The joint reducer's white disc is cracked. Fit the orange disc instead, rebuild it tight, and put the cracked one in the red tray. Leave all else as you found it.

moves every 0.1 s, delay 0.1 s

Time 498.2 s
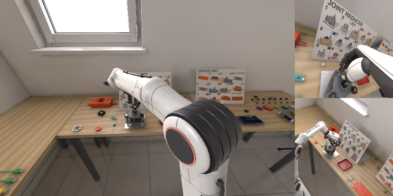C534 R478617401500600500548500588018t521549677i534589679m509589678r486557594l470555585e521540283

Rt503528489i497484494m499486494l501501496
Rt503528489m499487494r500500496l501501496
R501499500500506500500t503529489i497484495m499486494r500500496l501501496
R501500500500522500500r500500496
R501500500500537500500r500501496l500501497
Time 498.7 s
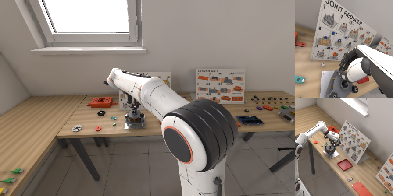C534 R478617401499600500555501583014t520551676i534586678m508586677r486557587l470557579e521540284

R501500500500542499500r500501496l500501497
R502500500499542499500
R502501500499535499500t506529489r500501496l500501497
R502501499498518500500
R502501498498505500500
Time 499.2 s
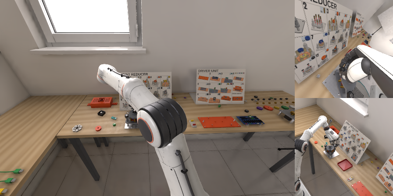C534 R478617402500600501595500530013t517551676i534585678m508586677r486558582l469558574e508551301

R503500498499501500500t509529489r499502498l500501498
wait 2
Rt506518494i498491497m500492497
Rt501503499i500498499m500499499r500499501l500500501
Rt500499500i500501500m500501500
Rt500499500i500502500m500502500
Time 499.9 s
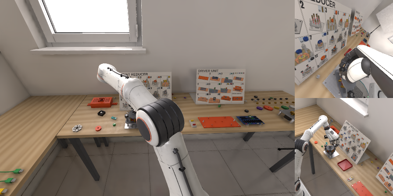C534 R478617402500600500596500529014t517550676i534585678m508586677r486560580l469560572e507552302

Rt500499500i499503500m500502500
Rt500499500i499503500m500503500
R501500499t501492500i499507500m500507500r500499503l501499502
Rt503490500i500508500l501497506
Ri500505500m501503501r500499508l501498504
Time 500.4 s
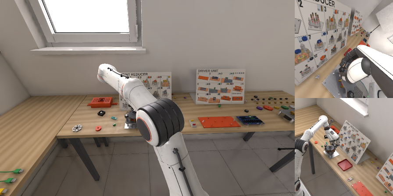C534 R478618402500600500596500528023t517546676i533590678m508591677r486558581l468559573e507552303

Rt502497500i500501500r500499505l501497505
R501499499500494500500t501500500l501498504
R501498499500478500500t501501500r500500503l501498504
R501497498501464500500r500500503l501500503
R502497497501459500500r500500503l501500503
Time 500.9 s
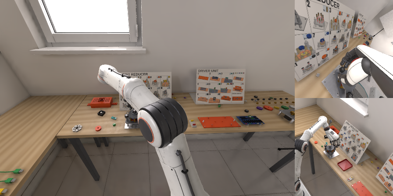C534 R478618402500600499590500543034t521538676i533594678m509594678r486557589l470555581e509549299

R502498498501458501500r500500503
R502498497501465501500t494501500r500500503l500501502
R504498496502483501500t490500500
R504499497t488499500
R501499499501499501500t496499500
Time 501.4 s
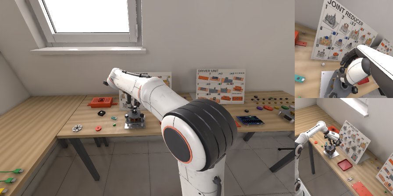C534 R478618401500600499549500587033t522540676i533594678m509594678r486557594l470556585e521540284

hold
hold
Rt501504500i500495500m500494500
Rt502504500
Rt502505500i500495500m500494500
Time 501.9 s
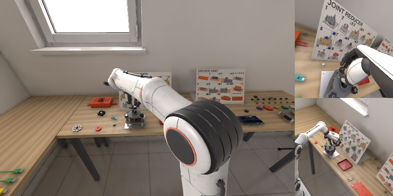C534 R478617401500600500548500588030t519540676i534592678m509591678r486557594l470556585e521540283

Rt502504500i500495500m500494500
Rt501504500i500495500m500499499
Rt501504500i500499500m500500499
Rt500504500
Rt500504500
Rt500505500
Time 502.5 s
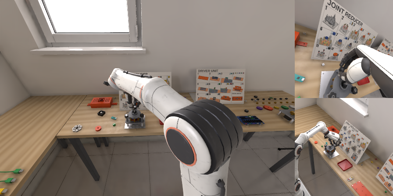C534 R478617401499600500548500588020t521547677i534588679m509588678r486557594l470556585e521540283

Rt500505500
Rt500505500
R501500500t501510497i499493498m500495498r500500499l500500499
Rt502520492i498488496m499489495r500500496l501500496
Rt504530487i497483494m499484493
R501500500500509499500m499486494r500500496l501501496
R501500500500526500500t504529489i498485495r500500496l501501496
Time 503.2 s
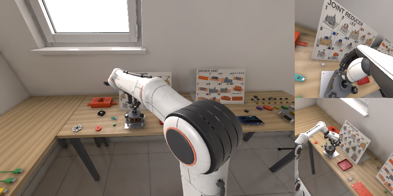C534 R478617401499600500550500587014t521551676i533587678m509586677r486557590l470556581e521540283

R501500500500539500500r500500496
R501500500499542499500r500501496l500501497
R502500500499541499500t509528489r500501496l500501497
R502500500499532499500
R502500499499516500500t512529489r499501496l500501497
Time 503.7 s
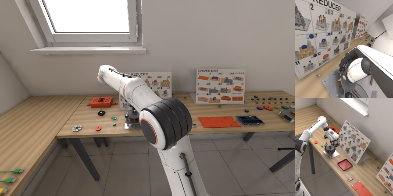C534 R478617402500600501593500536012t515552675i535584677m509587677r486558584l470558576e509549298

R503500498
hold
Rt515529489m499485494r500502498l500501498
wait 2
Rt508515496i498494498m500492497
Rt499500500i500499500m501500500r500499501l500499501
Rt500499500i500501500m500501500
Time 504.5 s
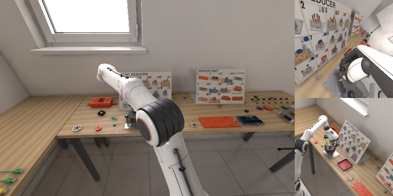C534 R478617402500600501596500529013t515551676i535583677m508587677r486560580l469560572e507552302

Rt500499500i500502500m500502500
Rt501499500i500503500m500502500
Rt501499500i500502500m500503500
Rt503490500i499508500m500507500r500500504l501500502
Rt506489500i498508500m500505500r500499505l502496504
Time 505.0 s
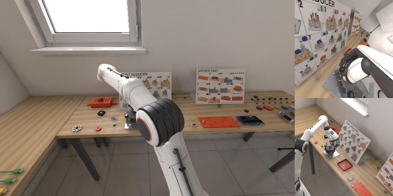C534 R478617402500600500596500528019t514548676i536587677m509590677r486559581l469559573e507552302

Rt506490500i499505500m500502500l501498507
Rt504498500r500499508l500499504
R501497499l500500503
R501492499t500502501r500500506l500500502
R501487499i499500501l501500502
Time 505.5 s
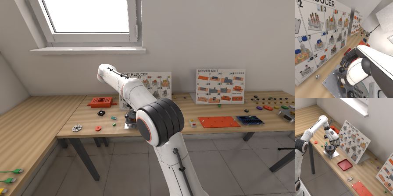C534 R478617402500600500596500528035t521538676i534594677m509594677r486557590l469556580e507552302

R501485499r500500502l501500502
R501485498500497500500l500500502
R499485495500492500500l500500503
R498488493500488500500
R497495492500485500500
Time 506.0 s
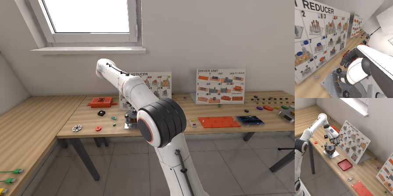C534 R478610401500600500594500534034t521539677i533594678m509594677r486557594l469556583e508550300

R497499491500483500500
R496498490500482500500
R496498490501482500500
R497498491501482501500
R497498491501482501500
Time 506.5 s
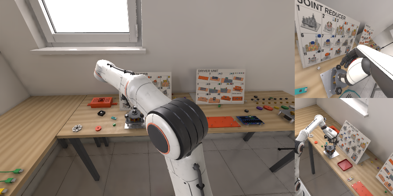C534 R475609397501600500578500562034t521539677i533594678m509594677r486557594l470556585e514543290

R498498491501482501500
R497499491501483500500
R498498491500483500500
R498498491500483501500
R498498491501482501500
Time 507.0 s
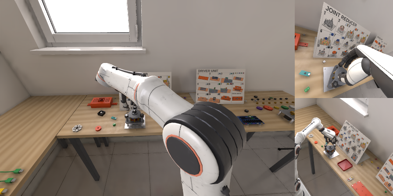C534 R473609392501600500553500585034t521539677i533594678m509594677r486557594l470556585e521539279

R497498491501482501500
R497498492500483501500
R498498492500483501500
R498499491501482501500
R498498491501482501500
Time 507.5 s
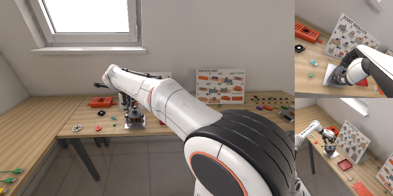C534 R471609388501600500521500598034t521539677i533594678m509594677r486557594l470556585e528536271

R498498492500483501500
R497499492500483501500
R498500491500482500500
R498498491500482500500
R498499492500482501500
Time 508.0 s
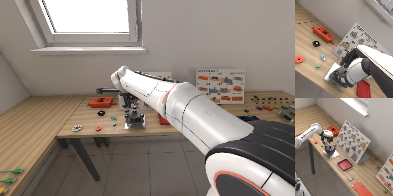C534 R469609383501600500486500599034t521539677i533594678m509594677r486557594l470556585e533536264

R498502493500485501500
R499508495500491501500
R500510496500495501500
hold
hold
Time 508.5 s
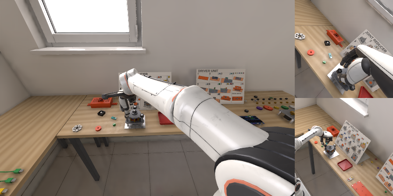C534 R467612380501600500463500593034t521539677i533594678m509594677r486557594l470556585e535535262

hold
R500499500
hold
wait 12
R501506499
R501513499
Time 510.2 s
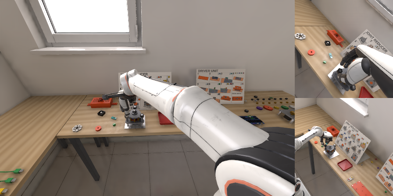C534 R467612380500600500463500593034t521539677i533594678m509594677r486557594l470556585e535535262

R501514499
R502509499
R502504500
hold
hold
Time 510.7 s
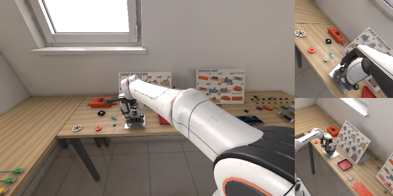C534 R467618380500600500463500593034t521539677i533594678m509594677r486557594l470556585e534536263

hold
Rt500506500i500494500m500496501
hold
Rt500506499i500493499m500495500
Rt500506500i500493500m500494500
Ri500498500m500494500
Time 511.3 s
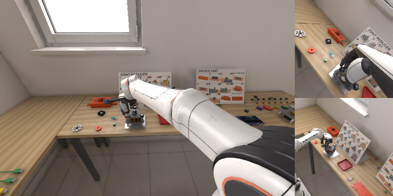C534 R467618380500600500463500593022t521545677i534588678m509589678r486557594l470556585e534536263

Rt500504500m500495500
Rt501505498i499494498m500497498
Rt502516494i498488496m500493496r499500497l501500497
Rt502523492i498485495m500489495r500500496
Rt502525491i498484495m499488495r500500496l501501496
R500499498500505500500t502520494i498487496m499490496r500500496l501501496
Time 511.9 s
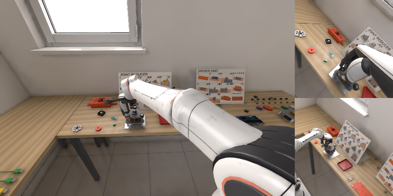C534 R467618380500600500463500593015t522549676i534586678m509586678r486557591l470556582e534536263

R500499498499515500500r500500496
R500500498499522500500t503521493r500501496l500501497
R500500498500524500500t503523491i497486495m500488494r500501496l500501497
R500500498500529500500t504528489i496484494m500486493r499501496l500501497
R499500499499535499500r499501496l500501497
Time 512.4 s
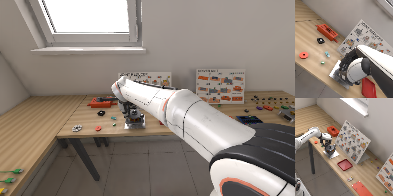C534 R467618380499600500492500600014t521550676i535585678m508586678r486558585l470558577e533536264

R499500499499540499500t504527490i496483494r499501497l500501497
R500500499499543499500r500501497l500501497
R500501499499544499500r500502498
R500501499499532499500
R501501498498514499500
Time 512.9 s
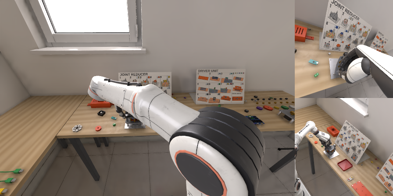C534 R467617380499600502563500578014t521550676i535585678m509586677r486559580l469560572e521538276

R502501498
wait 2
Rt504518494i497490496m500490496
Rt501504499i499498499m500497499
Rt500499500i500501500m500501500
Rt500499500i500502500m500501500
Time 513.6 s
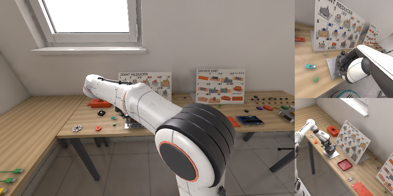C534 R467617380500600501571500570015t519550676i535585678m509587677r486560580l469560572e517540279

Rt500498500i500502500m500502500
Rt500498500i499502500m500502500
Rt501492500i499508500m500507500r500499502l500499502
Rt501492501i499509500m500509501r500496505l501496504
Rt502493501i499509500m500510501r500498508l500498506
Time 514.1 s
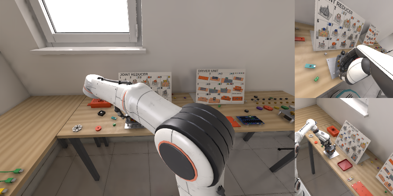C534 R466618380500600500572500570025t520544676i536589678m508591677r486559581l469559573e517540279

Ri498508500m501510501r500499506l501497505
R504500500500495500500i497507501m501509502r500500504l501499507
R505500500500477500500i497507501m501509502r500500503l501499506
R504500500500460500500i498503501r500500503l500501504
R504501500500455500500i500498500m501510503r500500503l500500502
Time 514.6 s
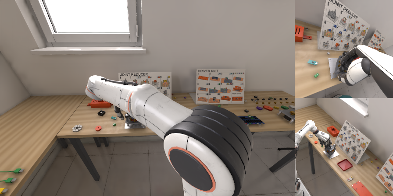C534 R467617380501600500553500585036t521539677i533599678m509594676r486557590l470555583e521538276

R503500500500457501500i501495500m500509503r500500503
R503499500500462502500m500506503r500500503
R502499500501470502500m500503502
R502500500501474502500l501500500
R502500500501475502500m500500501
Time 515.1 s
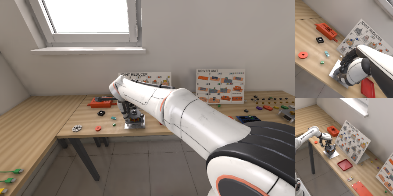C534 R467618380502600500484501599038t521539677i533594678m509602679r486557594l469555584e533536265

R502500500501482502500m500499501
R502500500500492502500m500499501
R501500500500498501500m500498500
Rm500495499
Rm500494498
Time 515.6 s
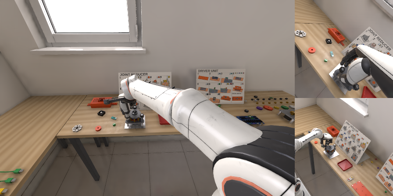C534 R467618380500600500463500593037t521539677i533594678m509600680r486557594l470555584e534536263

Rt500505500i500495500m500492499
Rm500493499
Rt500505500i500494500m500493499
Rt500505500i500494500m500492499
Rt500505500i500494500m499492499
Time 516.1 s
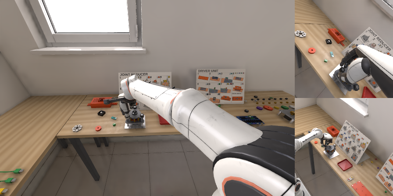C534 R467618380500600500463500593026t521544677i533589678m510593679r486557594l470555584e534535263

Rt500505500i500494500m499492499
Rt500502499i500499499m499491498
Rt500500499m499490498
R503500499499506500500m499490497
R502500498499516500500m499489497
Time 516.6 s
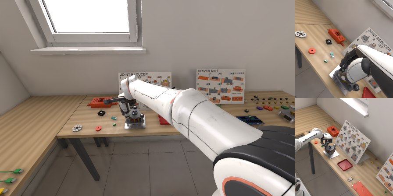C534 R467618380500600501464499593020t521546677i534585678m510590681r486557594l470555584e534535263

R502501498499524499500i500501500
R503501498499526499500t500499501m499488497
R504502498499530499500t500499500m498486496
R505502498499537498500i500501500m498485496
R506503498499539498500m497483495
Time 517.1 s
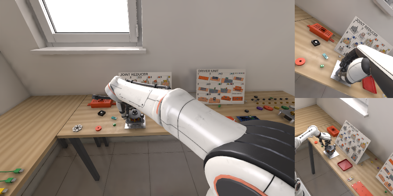C534 R466617380497600501509499600022t521546677i534586678m513593683r486557594l470555584e532536265

R508503498498527497500t501506499i500498500m495484494r500500499
Rt502518495i499493498m494479490r500501496l500501497
Rt503528491i498487496m493474488r500500496l501500496
R511503495498504497500t503526490i498488496m493472487r500500496l501501496
Rt501518493m493473488r500500496l501501496
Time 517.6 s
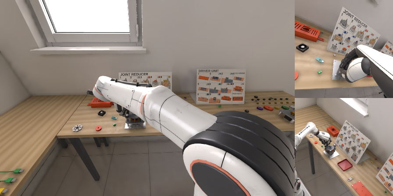C534 R465617381497600502536499593002t524561672i532578675m515592683r486557590l470556581e527536270

Rt500515494m493472487r500500496
Ri499493497m494472487r500501496l500501497
Rr500501496l500501497
R512503494r499501496l500501497
Rt499514493r499501496l500501497
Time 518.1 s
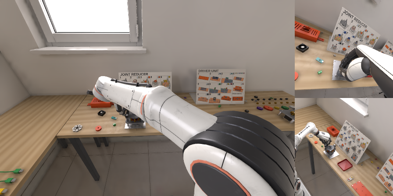C534 R465617381497600502536499593000t526564672i533578675m515592683r486558584l470558576e527536270

Ri498493498
R511502494t498509496i499496499m493477490r500501500
R511499494t496494501i500505501m494489493r500499503l501498505
R512498495497491497500t495479504i501513502m495500496r500499509
R513498495498474497500t496475505i501514502m496503496r500499507l501498509
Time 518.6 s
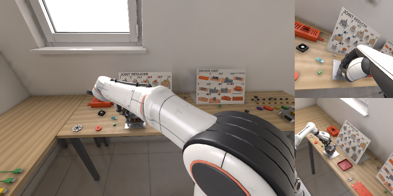C534 R465617381498600502534499594003t525563672i533581676m514593682r486558584l470557576e527536270

R512498496499466497500t496474504m496501495l500499506
R510498499501470498500t499490501m495499495r500500503l500499505
R507497501501475499500t500498500m495498497r500500503
R502498500501475500500t500502500i500501500m499500500r500500503
R501500500501480500500m500500502r500500502
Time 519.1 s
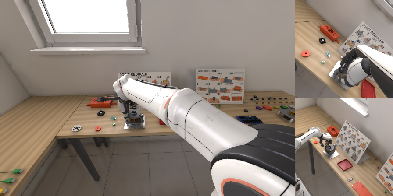C534 R467617380500600500477501597035t521537676i534593678m508594676r486557592l470555585e534536263

R502502500501490500500
R501503500500497501500r500500501
hold
hold
hold
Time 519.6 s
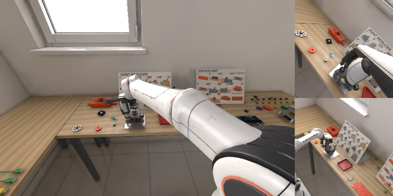C534 R467618380500600500463500593035t521538676i534594678m509594678r486557594l470555585e534536263

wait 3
Rt500504500i500495500m500495500
hold
Rt500504500i500495500m500495500
Rt500504500i500495500m500495500
Ri500495500m500495500
Rt500503500i500495500m501500500
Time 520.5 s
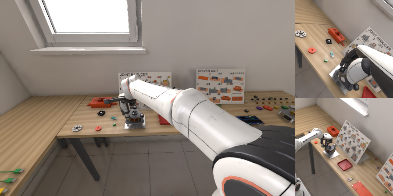C534 R467618380500600500463500593024t521543676i534588678m509589678r486557594l470555585e534536263

Rt500503500i500500499m500501499
Rt500504500i500500499
hold
Rt500504500i499500500
R501500499500506500500t501508498i499496499m500495499r500500498l501500498
R501500499500516500500t501516495i498492498m500491497r500500496l501500496
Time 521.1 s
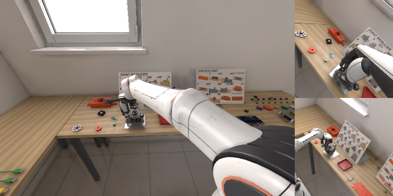C534 R467618380500600500463500593019t521548677i534587678m509589678r486557594l470555585e534536263

R500500499500523500500t502521492i498488496m500489495r500500496
R500500499500524500500t502523492i498487496m499488495r500500496l501501496
R500500499499527499500t503526490i498485495m499486494r500500496l501501496
R500500499499534499500r500500496
R500500500499540499500i497486495r500501496l500501497
